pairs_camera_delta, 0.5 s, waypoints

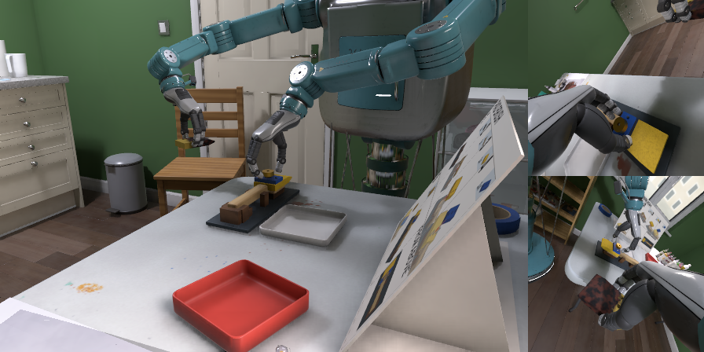R -192 -97 1136, 2 95 30, 60 23 -76, 51, tips 15 13 125, 21 78 126, 4 78 125. L 10 -15 984, 2 95 31, 81 -19 55, 45, tips 15 -17 124, 22 -77 125, 4 -77 125. Base. Camera 1098, -2 -95 -30

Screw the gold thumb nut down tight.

R: position x=+0 y=+0 z=+0 grip=-15 thumb thumb_x=+1 thumb_y=+20 thumb_z=-3 index index_x=+0 index_y=-12 index_z=-2 middle middle_x=+0 middle_y=-8 middle_z=-2 | L: position x=-2 y=+0 z=+0 rotation rx=-1.1 ry=-37.8 rz=-12.5 grip=-1 thumb thumb_x=+0 thumb_y=+0 thumb_z=+0 index index_x=+0 index_y=+0 index_z=+0 middle middle_x=+0 middle_y=+0 middle_z=+0
